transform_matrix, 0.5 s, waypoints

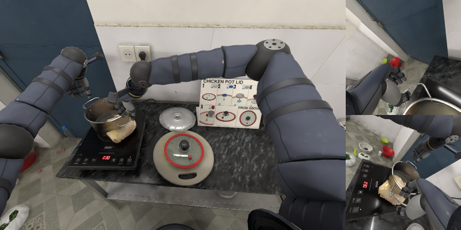R 548 27 217, 0 0 -100, 75 66 0, 29, tips 15 25 124, 24 69 125, 6 69 125, -10 40 66, -21 39 59. L 758 210 220, 0 0 -100, -75 -66 0, 30, tips 15 -24 124, 21 -69 126, 4 -69 125, -12 -69 121, -27 -71 109. Base. Head -18 43. Camera 129 -26 578, 69 -23 -68, -31 -95 0
right matrix: -0.662 0.750 -0.002 0.548 0.750 0.662 0.003 0.027 0.004 0.000 -1.000 0.217; gripper: 0.029; thumb: 0.015 0.025 0.124; index: 0.024 0.069 0.125; middle: 0.006 0.069 0.125; ring: -0.010 0.040 0.066; little: -0.021 0.039 0.059
left matrix: 0.662 -0.749 0.000 0.758 -0.749 -0.662 0.001 0.210 -0.001 -0.001 -1.000 0.220; gripper: 0.030; thumb: 0.015 -0.024 0.124; index: 0.021 -0.069 0.126; middle: 0.004 -0.069 0.125; ring: -0.012 -0.069 0.121; little: -0.027 -0.071 0.109
base: 0.000 0.000 0.000
head: -0.314 0.751

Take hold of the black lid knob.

right matrix: -0.745 0.667 -0.002 0.516 0.667 0.745 0.002 -0.038 0.003 0.000 -1.000 0.225; gripper: 0.062; thumb: 0.015 0.008 0.124; index: 0.024 0.085 0.125; middle: 0.006 0.085 0.125
left matrix: 0.498 -0.867 -0.001 0.698 -0.867 -0.498 0.004 0.250 -0.004 -0.001 -1.000 0.243; middle: 0.004 -0.068 0.125; ring: -0.012 -0.070 0.121; little: -0.028 -0.071 0.109
